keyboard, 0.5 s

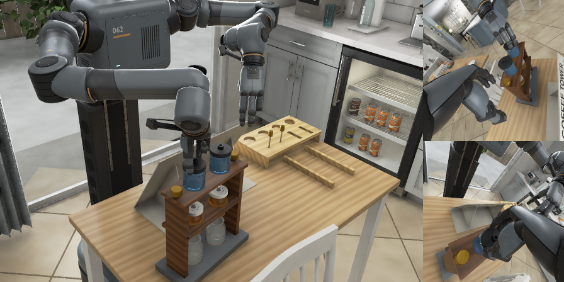R -29 583 885, 1 100 0, 13 0 99, 49, tips 17 13 123, 26 77 124, 6 80 124, -13 40 61. L 115 547 1085, 0 100 0, 0 0 100, 73, tips 17 -2 123, 28 -91 124, 6 -91 124, -13 -40 66. Base. Camera 937, 2 51 86, 100 -3 0

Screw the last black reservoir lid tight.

R> d1 f2 w1 e22 x14 ring 0 1 -2
